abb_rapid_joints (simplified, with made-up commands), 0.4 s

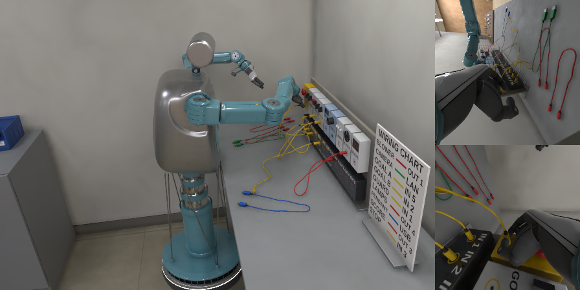R joints 89 2 -79 73 58 -48 -29, 607 131 178, 64 1 -77, -1 100 0, 1, tips 21 35 105, 18 58 108, 7 45 62. L joints 84 99 -70 124 121 -45 -89, 438 345 230, 67 1 -74, -1 100 0, 11, tips 18 -28 106, 17 -66 108, 7 -43 74. Torso joints 275. Base. Camera 78 -1735 921, 3 90 -44, 99 -8 -9
T_ROB_R: MoveAbsJ [89.4,2.3,-79.2,73.3,58.3,-48.3,-28.6], v10, fine, tool0;
T_ROB_R: g_MoveTo 1.1;
T_ROB_R: Set_thumb [20.6,35.2,105.4];
T_ROB_R: Set_index [18.3,57.9,107.7];
T_ROB_R: Set_middle [6.5,44.7,62.0];
T_ROB_L: MoveAbsJ [84.0,99.2,-70.0,124.2,120.7,-44.8,-89.2], v10, fine, tool0;
T_ROB_L: g_MoveTo 11.2;
T_ROB_L: Set_thumb [17.5,-28.2,106.2];
T_ROB_L: Set_index [17.4,-65.6,108.0];
T_ROB_L: Set_middle [6.6,-43.2,74.2];
Set_torso [274.6];
Set_base [0.0,0.0,0.0];

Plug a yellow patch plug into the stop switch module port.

T_ROB_R: MoveAbsJ [89.4,1.4,-79.0,70.1,59.7,-47.5,-31.1], v40, fine, tool0;
T_ROB_R: g_MoveTo 0.5;
T_ROB_R: Set_thumb [18.8,49.7,97.4];
T_ROB_R: Set_index [21.9,43.8,99.2];
T_ROB_R: Set_middle [6.5,45.2,61.5];
T_ROB_L: MoveAbsJ [83.9,98.8,-70.0,123.8,120.6,-44.9,-89.1], v10, fine, tool0;
T_ROB_L: g_MoveTo 11.3;
T_ROB_L: Set_thumb [17.7,-28.2,106.2];
T_ROB_L: Set_index [17.3,-65.4,108.0];
T_ROB_L: Set_middle [6.6,-43.2,74.4];
Set_base [-0.2,0.0,0.0];
